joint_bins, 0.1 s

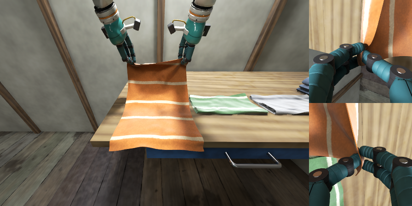R joints 114 40 -117 75 98 -43 58, 654 -120 990, 48 4 -87, 87 0 49, 0, tips 0 -5 143, 12 6 145, -12 8 145. L joints 87 43 -71 74 -106 61 -131, 659 99 992, 48 -21 -85, -87 0 -50, 0, tips 0 6 146, 12 -2 147, -12 -6 147. Torso joints 488. Base. Head 0 32. Camera 198 0 1067, 85 0 -53, 0 -100 0

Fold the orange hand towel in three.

124 125 127 122 124 132 129 0 128 128 128 128 128 128 128 128 128 126 124 127 121 126 123 125 0 128 128 128 128 128 128 128 128 128 128 128 128 128 128 128
